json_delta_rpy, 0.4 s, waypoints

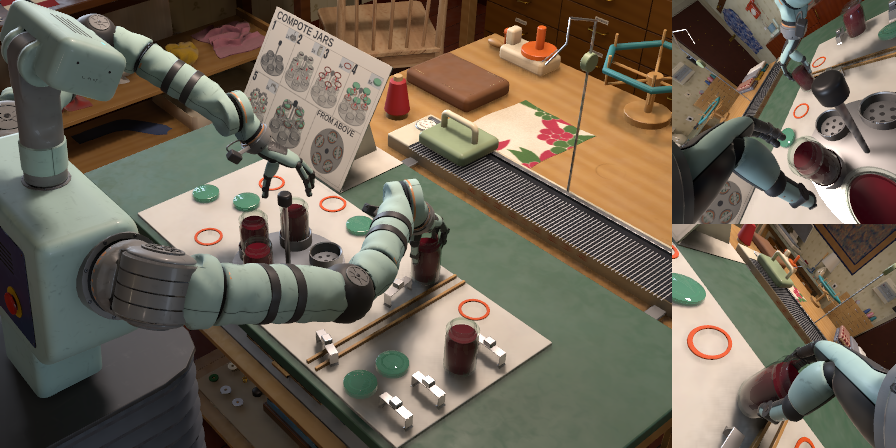R 678 -135 70, 0 0 -100, 99 17 0, 50, tips 13 8 105, 17 70 105, 3 71 105. L 544 128 132, -2 -4 -100, -83 56 0, 74, tips 12 4 105, 18 -83 105, 3 -81 105. Base. Camera -345 -1130 1195, 50 62 -60, 77 -63 -1

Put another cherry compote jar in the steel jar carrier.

{"right": {"position": {"x": -1.6, "y": 4.0, "z": 22.0}, "rotation": {"roll": -0.1, "pitch": 0.0, "yaw": 0.0}, "grip": 0.44, "thumb": {"thumb_x": 1.9, "thumb_y": 30.5, "thumb_z": -6.8}, "index": {"index_x": -0.5, "index_y": -21.1, "index_z": -3.9}, "middle": {"middle_x": 0.2, "middle_y": -12.0, "middle_z": -2.9}}, "left": {"position": {"x": -26.3, "y": 70.2, "z": -33.1}, "rotation": {"roll": -8.9, "pitch": 6.3, "yaw": 11.2}, "grip": 0.92, "thumb": {"thumb_x": 0.0, "thumb_y": -0.3, "thumb_z": 0.0}, "index": {"index_x": 0.1, "index_y": 0.5, "index_z": 0.2}, "middle": {"middle_x": 0.0, "middle_y": -1.5, "middle_z": -0.1}}, "base": {"forward": 0.2, "left": -0.2, "turn_left": 0.0}}
